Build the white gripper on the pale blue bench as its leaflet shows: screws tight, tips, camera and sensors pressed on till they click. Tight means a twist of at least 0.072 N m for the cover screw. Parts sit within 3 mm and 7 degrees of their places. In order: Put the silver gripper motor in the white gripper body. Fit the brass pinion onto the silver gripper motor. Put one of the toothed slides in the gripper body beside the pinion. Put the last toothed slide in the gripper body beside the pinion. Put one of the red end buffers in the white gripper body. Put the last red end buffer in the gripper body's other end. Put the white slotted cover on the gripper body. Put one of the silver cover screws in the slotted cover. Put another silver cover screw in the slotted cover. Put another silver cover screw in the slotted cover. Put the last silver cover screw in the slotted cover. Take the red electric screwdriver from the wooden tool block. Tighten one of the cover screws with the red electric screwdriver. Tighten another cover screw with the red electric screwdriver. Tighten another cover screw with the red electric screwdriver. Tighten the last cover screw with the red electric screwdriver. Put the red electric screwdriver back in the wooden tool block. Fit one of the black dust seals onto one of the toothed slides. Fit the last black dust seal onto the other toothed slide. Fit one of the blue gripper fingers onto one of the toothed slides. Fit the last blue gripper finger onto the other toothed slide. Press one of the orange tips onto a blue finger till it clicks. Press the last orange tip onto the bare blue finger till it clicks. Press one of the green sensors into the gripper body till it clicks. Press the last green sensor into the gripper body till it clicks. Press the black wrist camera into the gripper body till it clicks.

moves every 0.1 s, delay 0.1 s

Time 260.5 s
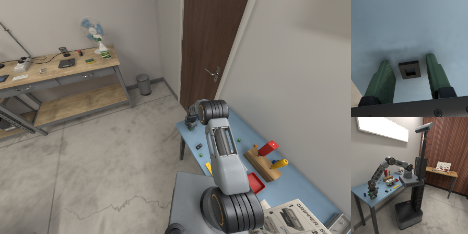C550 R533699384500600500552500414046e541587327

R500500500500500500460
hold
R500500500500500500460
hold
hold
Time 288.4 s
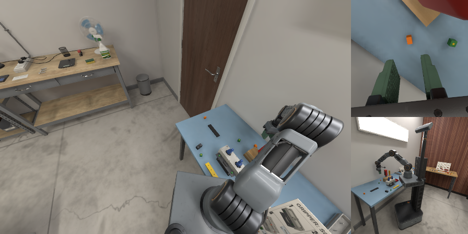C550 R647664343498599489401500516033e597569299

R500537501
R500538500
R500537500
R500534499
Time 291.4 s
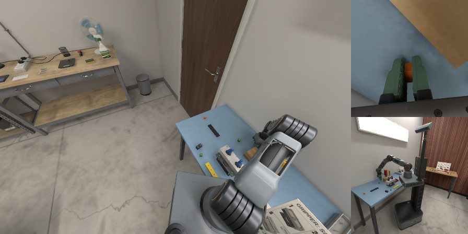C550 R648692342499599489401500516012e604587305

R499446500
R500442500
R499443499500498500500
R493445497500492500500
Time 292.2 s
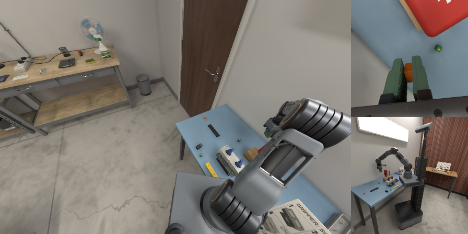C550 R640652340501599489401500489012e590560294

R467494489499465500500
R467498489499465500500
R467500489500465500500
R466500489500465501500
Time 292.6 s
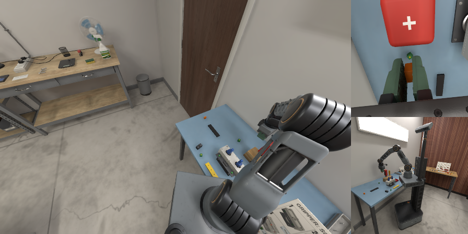C550 R627649335507599491418501442012e580550289

R466500489500465501500
R466500489500465500500
R467500489500465500500
R466500489499465500500
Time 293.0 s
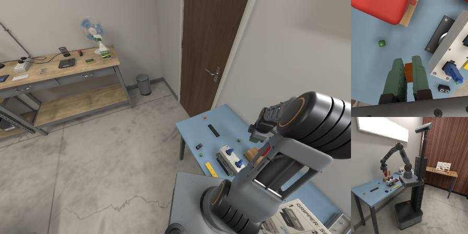C550 R613649330511599496457501410012e571544282

R466500489499465500500
R466500489500465501500
R467500489500465501500
R467500489500465501500
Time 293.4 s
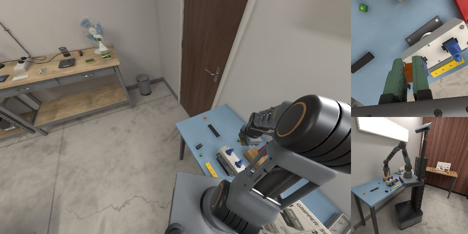C550 R599649326511599501507500400012e564540275

R468502490500468500500
R479511493500479500500
R491519497500491500500
R499516500500498501500
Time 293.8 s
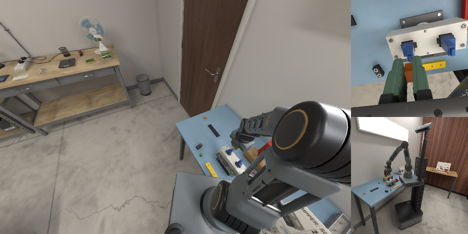C550 R588652322511599505543500410012e559538270

hold
R500500499500500500500
hold
hold
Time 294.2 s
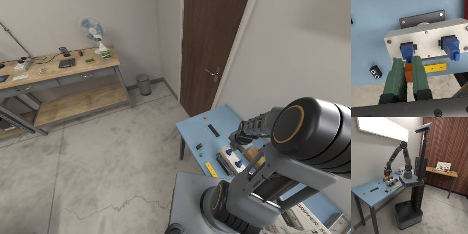C550 R588655322510599505544500410012e560538273

R500507501
R500513502500500499500
R500511502
hold
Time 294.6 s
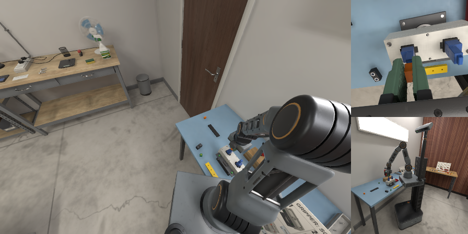C550 R588657323511599505544500410012e561539275

hold
R500504500
R501502500500500500500
R501505500
R500508500
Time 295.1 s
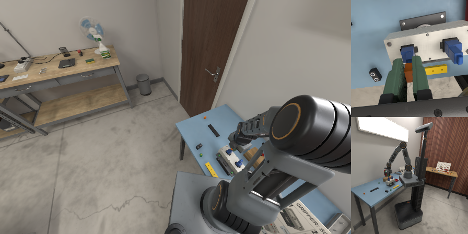C550 R588657322512599505544500410012e561539275

R500509500
hold
hold
R500503500
R500499500
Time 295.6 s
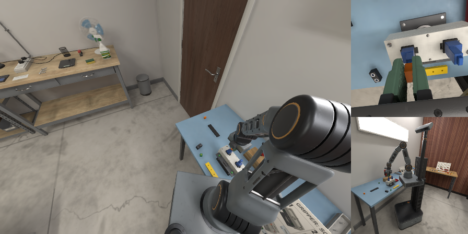C550 R588657323512599506544500410012e561539276

R500498500
hold
hold
hold
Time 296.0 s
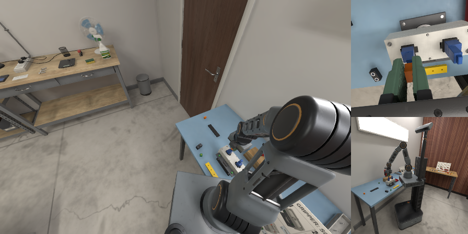C550 R588657322512599505544500410012e560539274

R501500499
hold
R501505500500501500500
R500509500
R500508500
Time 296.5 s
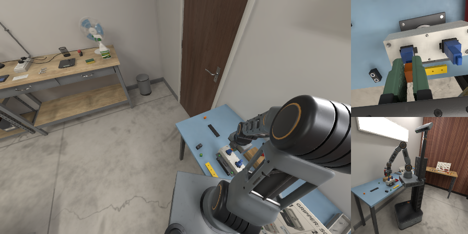C550 R588658322512599505543500410012e561539275

hold
hold
hold
R500504500
R500506500
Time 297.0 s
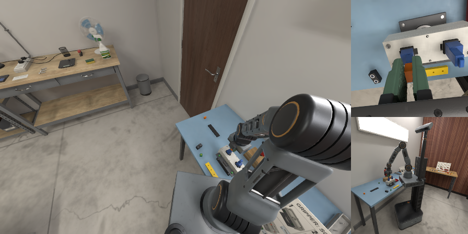C550 R588659322512599505543500410012e561540276

R501508500
R501509500
hold
hold
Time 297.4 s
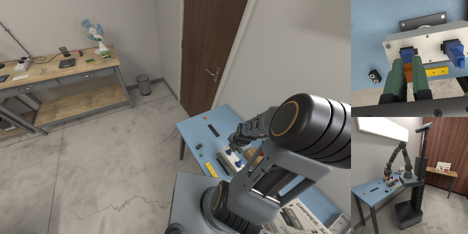C550 R588659323511599506543500410012e562540277

R501507500
R501505500500500500514
hold
R500504500
hold
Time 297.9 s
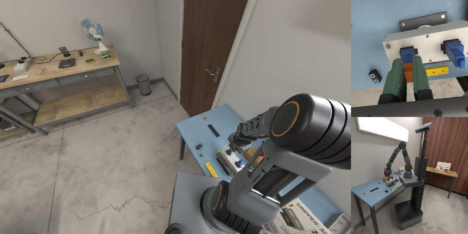C550 R588659322511599506543500410019e562540277

hold
hold
hold
R501500500
hold
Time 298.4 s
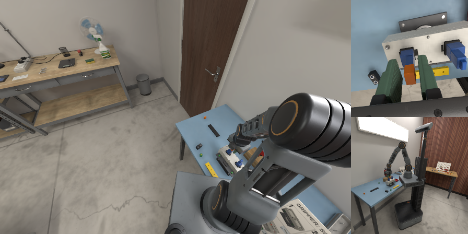C550 R588660322511599506543500410026e562540277

hold
hold
R500488500
R499477501500500500507
R497474509
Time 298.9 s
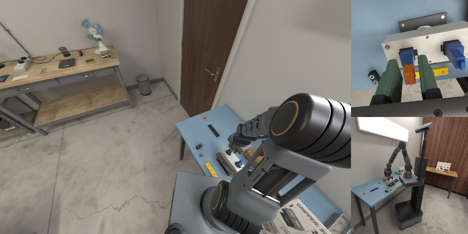C550 R588659322511599505543500410026e561539276

R494481521499500501500
R491497535
R488513545499499502500
R487521549499499502500
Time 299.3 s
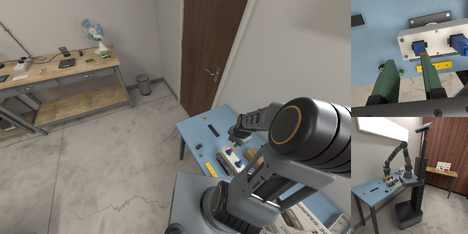C550 R586651330511599505543500410033e559539275

R487522550499500502500
R487522549500500502500
R486523548500500502500
R486523549500500502500
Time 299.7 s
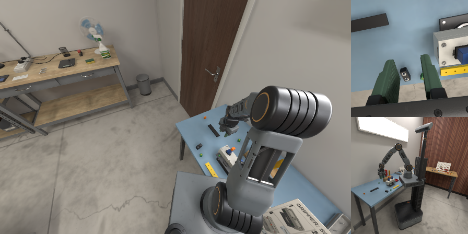C550 R581660350508600503544499410033e562547294

R487522549500500502500
R488521550500500502500
R487521549500500502500
R487522549499500502500
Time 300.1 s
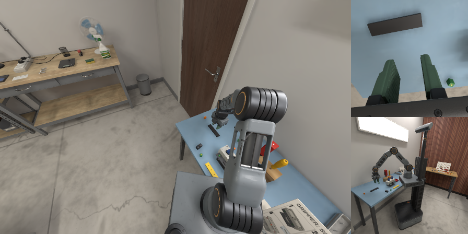C550 R575669371505600502544499410033e561560310

R487523549499500502500
R487523549500499502500
R487523548500499502500
R487523546500500502500
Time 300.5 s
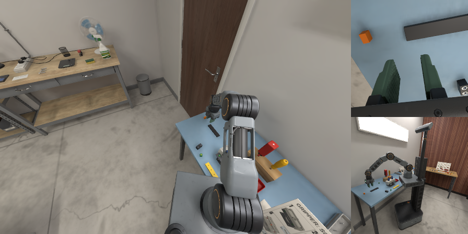C550 R569678391503600500544499410033e559577323

R489524541500500502500
R494526528
R498525514
R499516505
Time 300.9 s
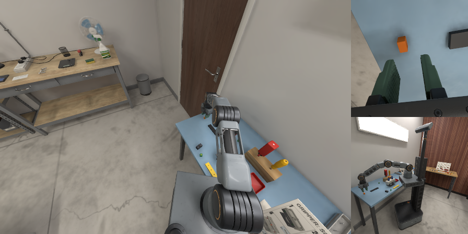C550 R564687406500600499544499410033e558600331

hold
R500501500
hold
hold
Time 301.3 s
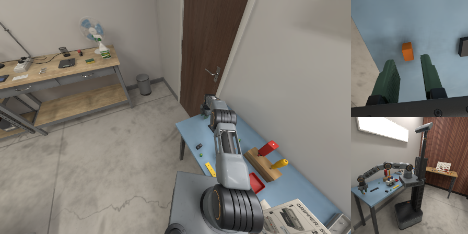C550 R564691408500600500544500410033e557605332

hold
R507506503500499500500
R513511505500498500500
R513516505500498500500
R508515504
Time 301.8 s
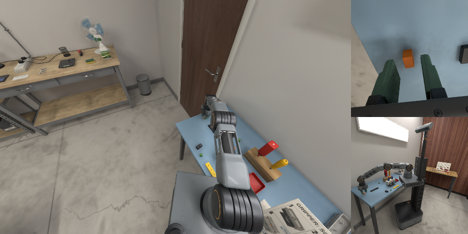C550 R567694409500600500546500411033e559609332

R504510502
hold
hold
R499499500500500500467
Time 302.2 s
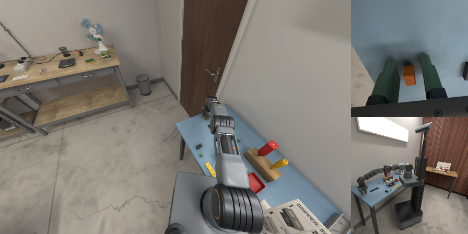C550 R569698410500600500546500411033e560616332

hold
R500500500
hold
hold
hold
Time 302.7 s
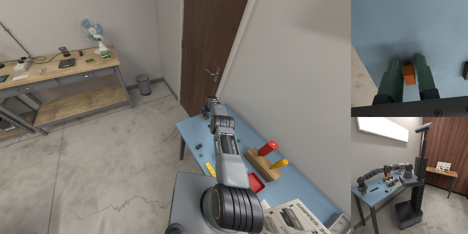C550 R569698410500600500546500411018e560616332

hold
hold
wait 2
R500485501
R500469500
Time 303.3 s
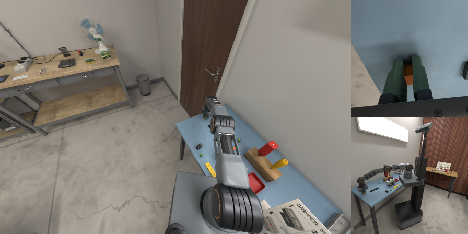C550 R569698410500600500546500411012e560616332

R501455494
R503454484
R508461471
R511472457
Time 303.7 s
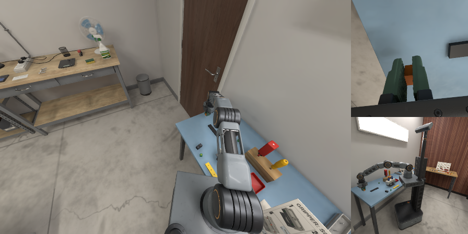C550 R569682407500600500546500411012e560598330

R512479449
R512481446499501500500
R512482447
R514482448
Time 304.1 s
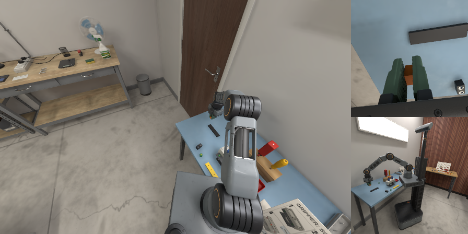C550 R574672388500600500546500411012e562573320

R514482448
R514483448500501500500
R514483449
R514483449499501500500
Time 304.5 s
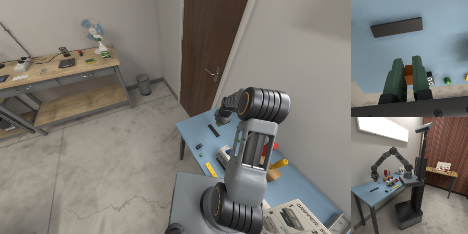C550 R580665367500600501545500411012e564557307

R514482449
R513481449
R513482448
R513483448499501500500
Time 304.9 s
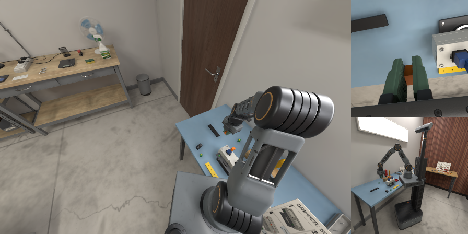C550 R586657346500600501545500411012e565546291

R513482449
R513481449
R513482449
R513485451499501500500
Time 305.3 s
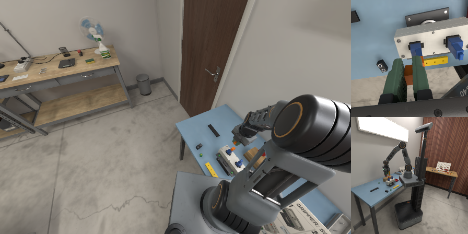C550 R591650325500600501544500410012e562539273

R511501460
R507518471
R504528485
R502526495
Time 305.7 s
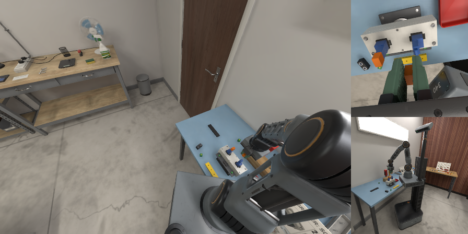C550 R595649308500600500543500410012e559537265

R500516499
hold
hold
hold
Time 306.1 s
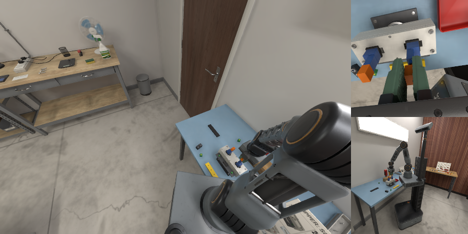C550 R595657306500600500543500410012e563538269

R501507500
R501512499501500499500
R501510499
hold
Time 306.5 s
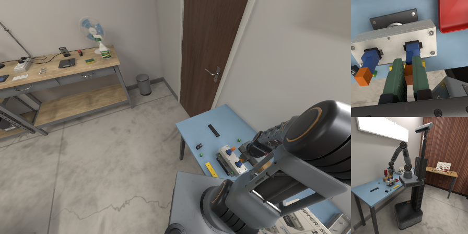C550 R596659306501600500543500410012e565539271

hold
hold
R500504500
R500506500
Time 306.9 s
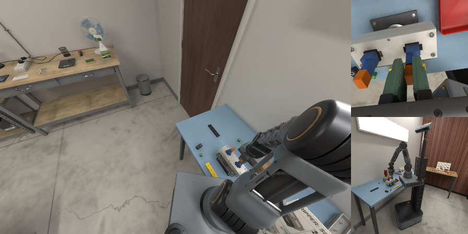C550 R596659306501600501543500410012e565539271

R500507500
R500507500
hold
hold
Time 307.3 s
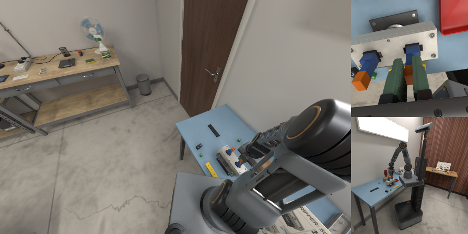C550 R596660307501600501543500410012e566539272

R500505499
R500504500500500500515
R500504500500500500513
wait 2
R501503500
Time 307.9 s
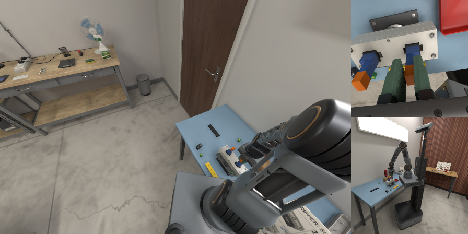C550 R596661306501600501543500410019e566539272

hold
hold
hold
hold
R499490500
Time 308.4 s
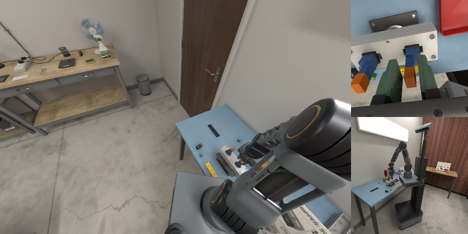C550 R596661306501600501543500410025e566539272

R499480500
R499476499
R500480499
R501488500
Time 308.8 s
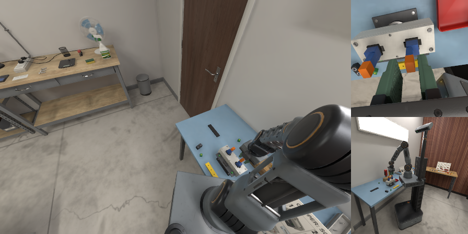C550 R596654306501600501543500410025e562537267

hold
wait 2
R500500500
hold
B496500507
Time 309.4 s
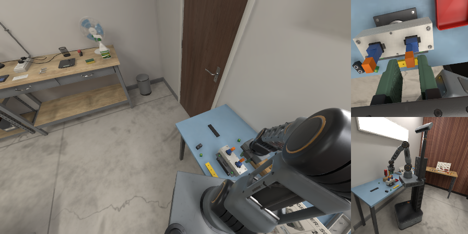C550 R596652306501600501543500410025e560537265

B488500520
B479499536
B471499550
R499500500 B465498560
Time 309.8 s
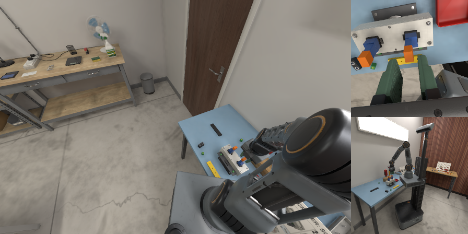C550 R596652306501600501543500410025e560537264

B459497568
B455497575
B454497576
R500500500 B454497576
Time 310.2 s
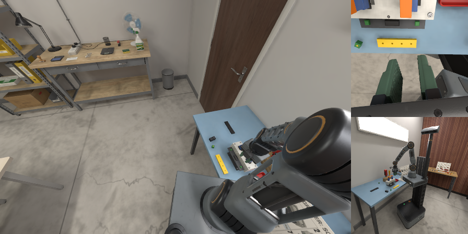C550 R596652306501600501543500410025e560537265

B456497574
B460497566
R501500500 B465498556
B472498545
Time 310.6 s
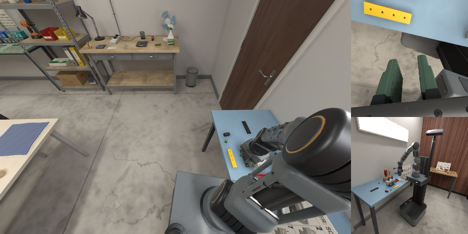C550 R595652307501600501543500410025e560537265

B480499532
B489499517
R501500501
R501500500
